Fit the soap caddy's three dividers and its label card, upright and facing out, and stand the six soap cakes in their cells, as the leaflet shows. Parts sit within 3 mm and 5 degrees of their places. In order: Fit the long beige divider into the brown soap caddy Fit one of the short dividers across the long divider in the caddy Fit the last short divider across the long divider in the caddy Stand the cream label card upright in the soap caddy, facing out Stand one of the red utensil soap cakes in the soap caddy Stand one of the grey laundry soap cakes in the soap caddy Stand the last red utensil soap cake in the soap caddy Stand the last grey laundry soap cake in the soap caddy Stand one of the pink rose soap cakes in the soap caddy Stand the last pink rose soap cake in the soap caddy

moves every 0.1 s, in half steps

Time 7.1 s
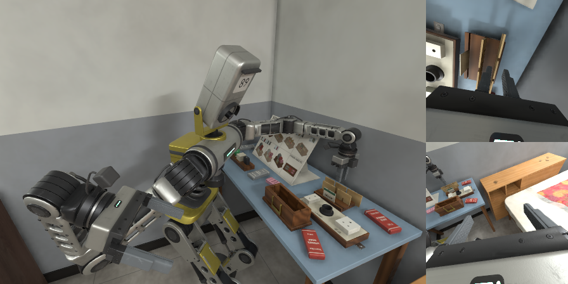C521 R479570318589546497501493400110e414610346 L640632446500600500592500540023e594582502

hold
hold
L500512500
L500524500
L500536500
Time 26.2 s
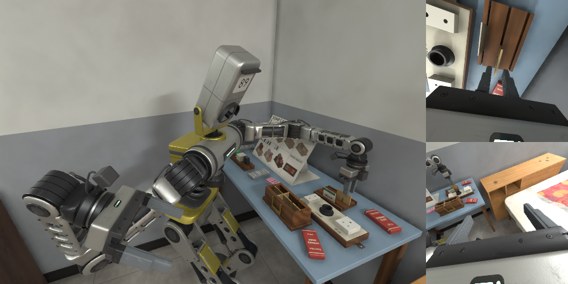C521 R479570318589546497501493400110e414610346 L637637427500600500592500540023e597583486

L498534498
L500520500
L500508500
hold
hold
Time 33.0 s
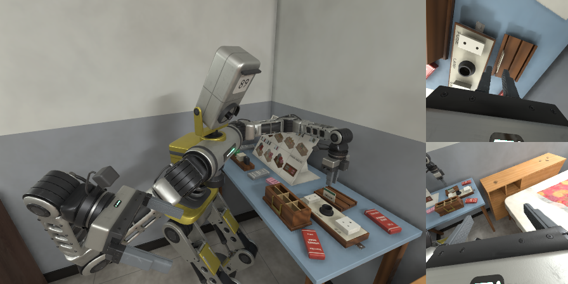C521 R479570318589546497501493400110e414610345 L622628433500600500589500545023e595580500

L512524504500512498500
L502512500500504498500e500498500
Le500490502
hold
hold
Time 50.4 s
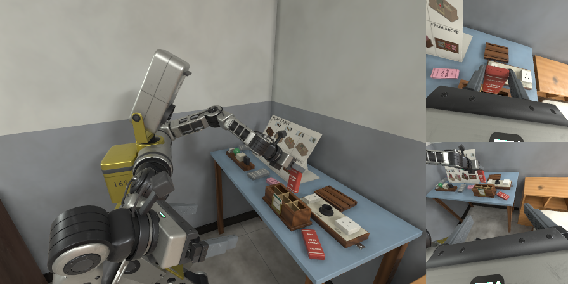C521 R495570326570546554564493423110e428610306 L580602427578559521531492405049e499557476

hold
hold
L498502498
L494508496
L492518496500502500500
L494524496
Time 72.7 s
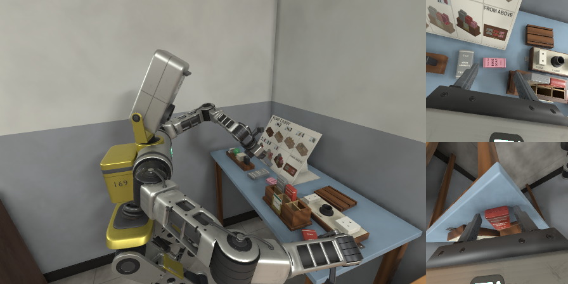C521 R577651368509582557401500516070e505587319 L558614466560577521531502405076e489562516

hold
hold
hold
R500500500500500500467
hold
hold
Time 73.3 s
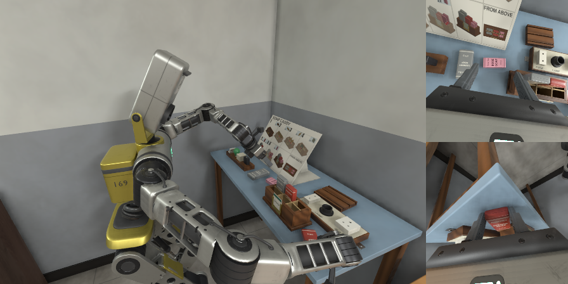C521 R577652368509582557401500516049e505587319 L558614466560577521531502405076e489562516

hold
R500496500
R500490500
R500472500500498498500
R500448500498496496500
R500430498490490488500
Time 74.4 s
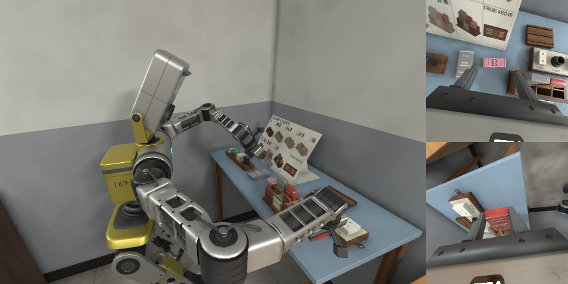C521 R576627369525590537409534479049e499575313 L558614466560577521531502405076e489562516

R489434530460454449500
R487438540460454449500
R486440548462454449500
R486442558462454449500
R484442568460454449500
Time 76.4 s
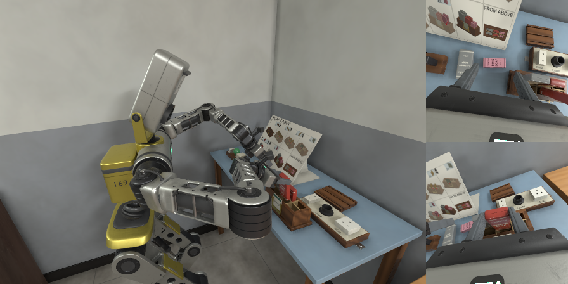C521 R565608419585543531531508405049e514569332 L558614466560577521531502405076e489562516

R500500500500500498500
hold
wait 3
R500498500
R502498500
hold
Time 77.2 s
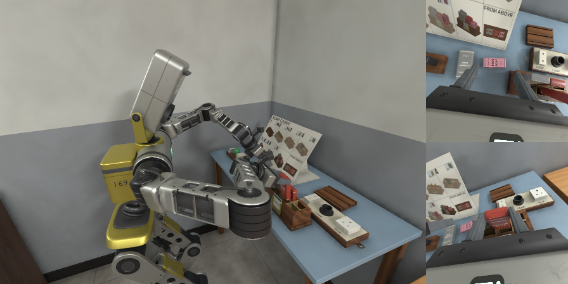C521 R565608419585542531531508405049e514569332 L558614466560577521531502405076e489562516

hold
R500498500
hold
Re500494502
R498504500
R498510502
R498512500498500502500
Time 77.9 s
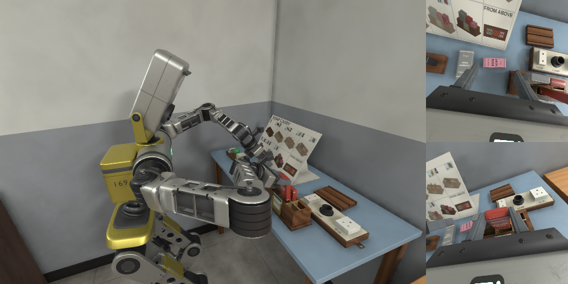C521 R565609419585542531531508405049e514569332 L558614466560577521531502405076e489562516

R498508496
R496506494
R498508496
R502508502498498502500
R506508506496498504500
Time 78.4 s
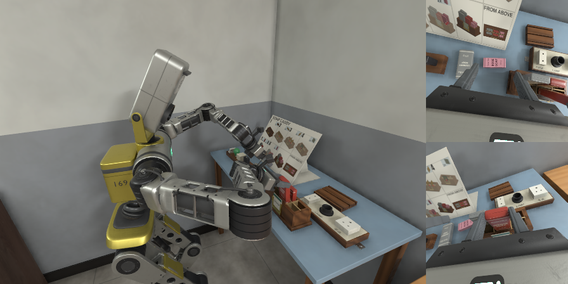C521 R564611419585544531531507405049e514570332 L558614466560577521531502405076e489562516

R504506506496500504500
hold
hold
R500498500
hold
R502502502500500502500
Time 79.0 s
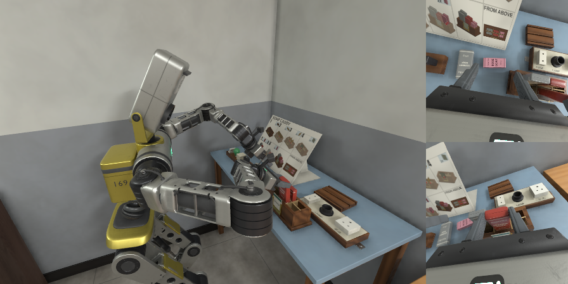C521 R565612419584546530531505405049e515570333 L558614466560577521531502405076e489562516

R506508504496500506500
R508516508492498510500
R510528510488498512500e509488522
R510538510488500512500
R508544508492500510500
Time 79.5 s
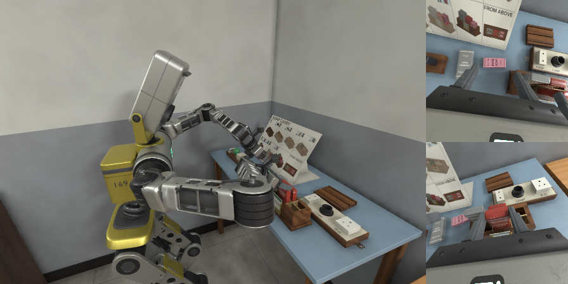C521 R567618421579555526531501405049e517568338 L558614466560577521531502405076e489562516

R504542504496500506500
R500530500
R498516500
hold
R500502500
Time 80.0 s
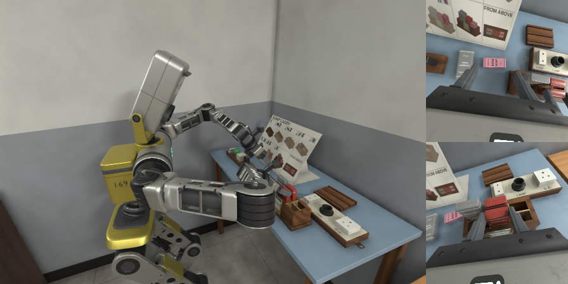C521 R568625422578558525531500405049e518572339 L558614466560577521531502405076e489562516

hold
hold
R500500500500500500515
R500500500500500500513
hold
hold
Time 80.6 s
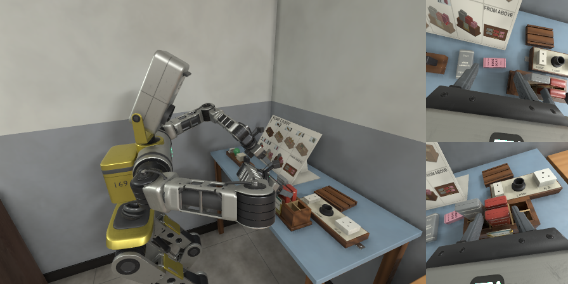C521 R568625422578558525531500405062e518572340 L558614466560577521531502405076e489562516

R500498500 L496502504
R500492500 L490510512500498502500
R496484496 L479520525498494504500
R488470488498500504500 L465536543498492504500
R487464470498500510500e481466471 L450548558496490504500
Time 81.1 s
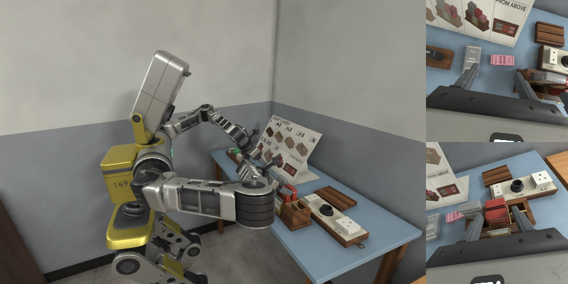C521 R566620420576559525531500405062e517570338 L552620473557579522535501406076e486564521

R492470442495500522500 L442554568496488506500
R501486414491500534500 L444558566496488506500
R509498396491500542500 L452560554498490504500
R513506396491500544500 L465556541498492504500
R511506416493500536500e469492463 L481542523
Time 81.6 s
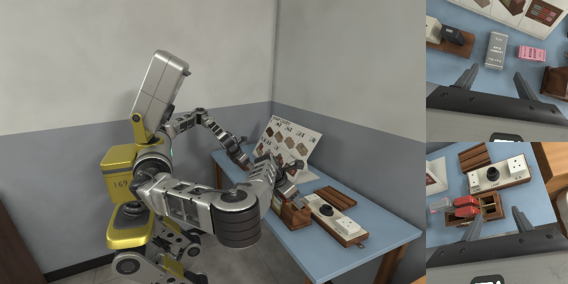C521 R567618396553582520530503405062e506564322 L540635488552582525543500410076e476571534

R506504444495500526500 L494530510500498502500
R501502474 L498514502
R500502492
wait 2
R500500500
hold
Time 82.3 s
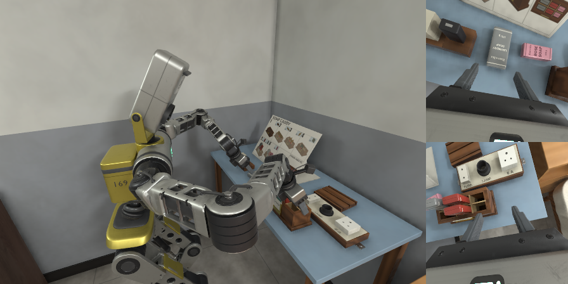C521 R568619391546587518530504405062e504563320 L539638488551582525544500410076e476573534

L502508502
L506520504
L512536506
L514550506
L514548506
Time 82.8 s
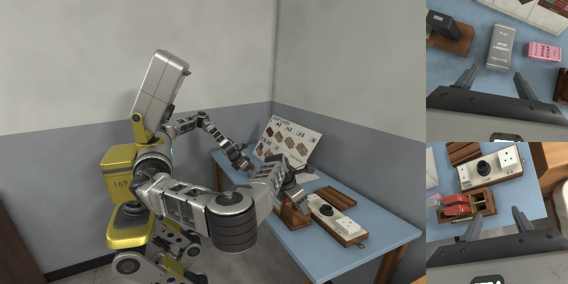C521 R568619391547587518530504405062e504563320 L542646490551582525544500410076e477576533

L510538504
L508526502
L506518502
L502510502
hold
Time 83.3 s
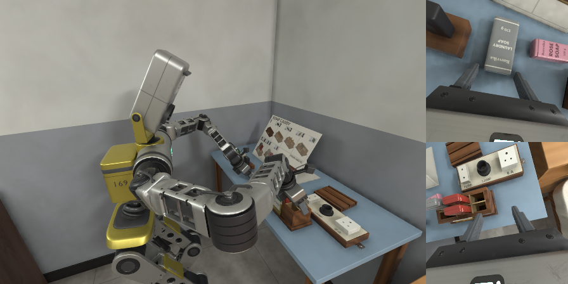C521 R568619391547587518530504405062e504563320 L544651490551582525544500410076e478580532

hold
hold
L500500500500500500467
hold
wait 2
L500496500
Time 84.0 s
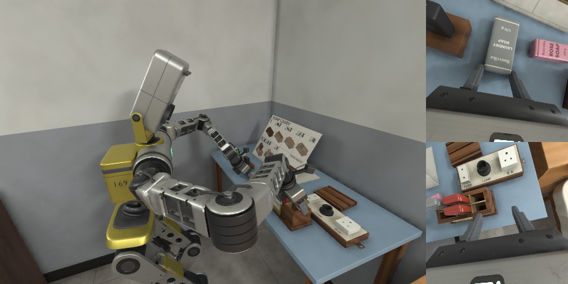C521 R568619391547587518530504405062e504563320 L544651490552582525544500410055e478580533

L500490500
L500474498
Re500500500 L498452496496496498500e496472504
L496434488488488494500
L491424472474476489500
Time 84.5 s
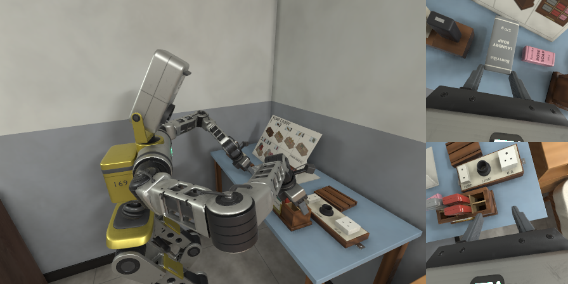C521 R568619391547587518530504405062e504563320 L543640488552582523549493413055e477575534

L485422458460464485500
L486426448451454478500
L488432444445450476500
L492438442443448478500
L496438444441448478500e506502494
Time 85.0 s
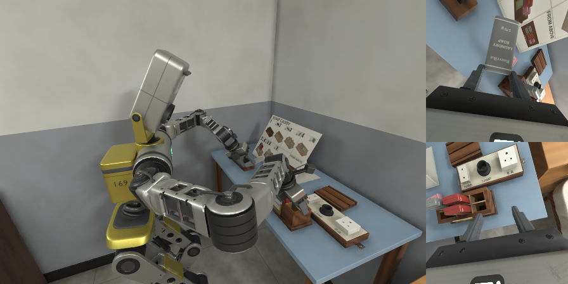C521 R568619391546587518530504405062e504563320 L539622474560580508574448457055e475574535

L498440444441448476500e510498490
L502442446441448476500e517502485
L506444448443448476500e525510479
L510446450443448478500
L514450452441446478500
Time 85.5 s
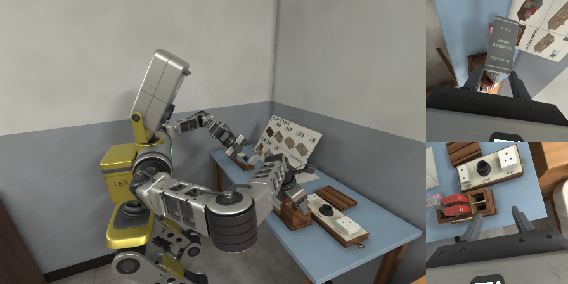C521 R568619391547587518530504405062e504563320 L540607460574567500565429528055e480576530

L516452452441446476500
L517452455443448476500
L521454457443448476500
L525458459441446476500
L527462457441448476500e540516433
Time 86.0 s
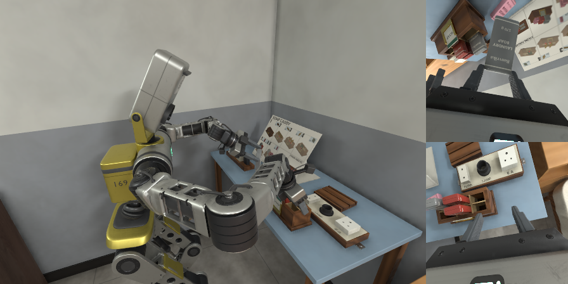C521 R568619391546587518530504405062e504563320 L546595448585552507522452585055e491581516

L529466459441448478500
L531468461443448478500
L533476465445450478500
L533492469451456480500
L529520477462466485500
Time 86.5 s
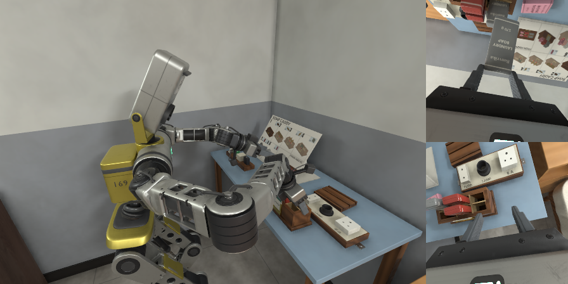C521 R568619391547587518530504405062e504563320 L555590439587543523475500597055e499587496

L523544483478480489500
L514560490490492496500e496532492
L510560494e496522500
L506546498500500500500e496518502
L504528498
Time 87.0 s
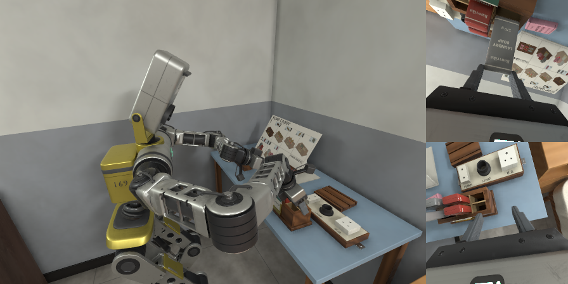C521 R568619391546587518530504405062e504563320 L558603437587543525469507595055e499594492

hold
L500502500
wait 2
L500500498
L498506498
L496510498500502500500
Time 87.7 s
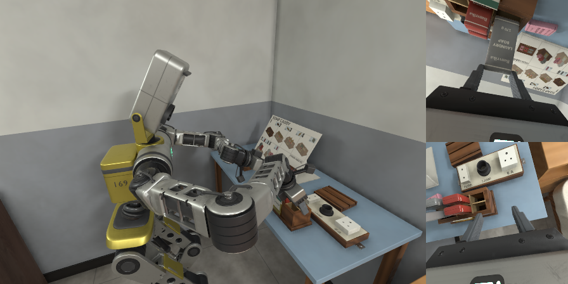C521 R568619391547587518530504405062e504563320 L558605436587543525469507595055e498596492

L494508500
L494506504
L498508502500500502500
L504508498500500504500
L506508496500500506500
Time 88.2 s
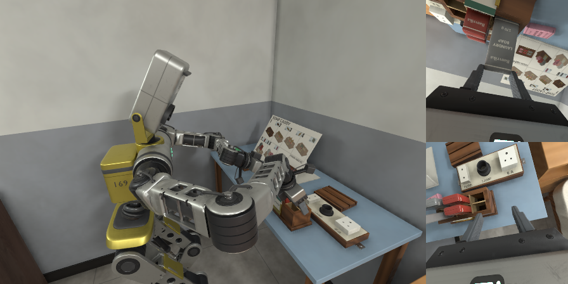C521 R568619391546587518530504405062e504563320 L558607437587544525470507595055e498597493

L506506498500500506500
L504504500
hold
hold
L504504498500500504500
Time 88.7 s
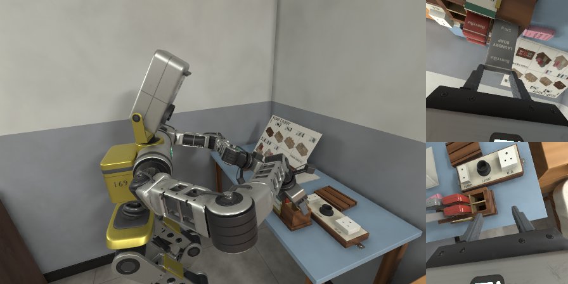C521 R568619391547587518530504405062e504563320 L559608436585546525470506595055e498597492

L510512498500500510500
L516522499501500516500
L518532499501500518500
L514540498502500514500
L508542500500502510500
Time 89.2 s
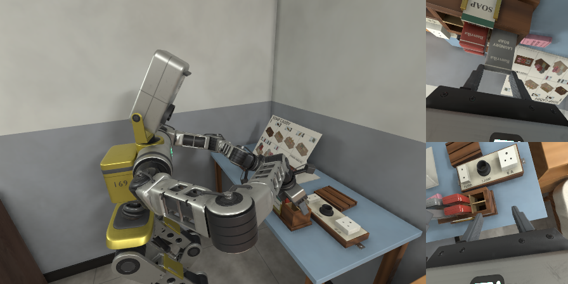C521 R568619391547587518530504405062e504563320 L563615436579556525469501595055e498598490

L502532500
L500518502
L500508500
L500502500
hold
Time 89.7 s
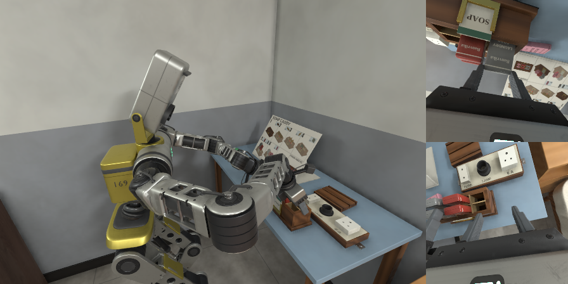C521 R568619391547587518530504405062e504563320 L563620436578558524470501595055e497601490

hold
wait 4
L500498500500500500515
L500498500500500500513
hold
hold
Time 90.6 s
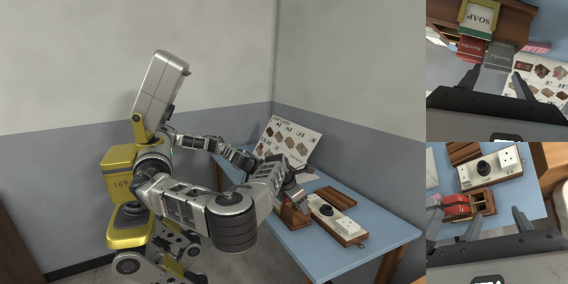C521 R568619391547587518530504405062e504563320 L563620436578558524470501595068e497601490

L498498500
L498494498
L492482500502500500500e504484502
L484466503504502502500
L473460521512510508500
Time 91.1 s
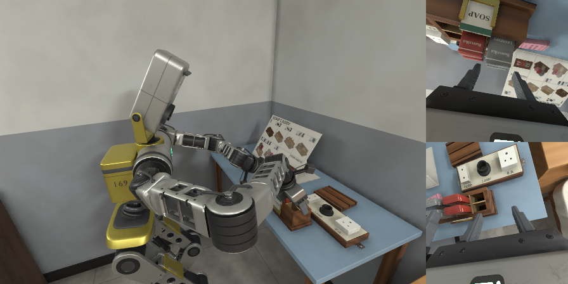C521 R568619391547587518530504405062e504563320 L561616436578558525470499595068e498598490

L463464545523520519500
L456472573533530527500
L453480597541540533500
L452486609547544538500e463458607
L452488613549544538500e455452601
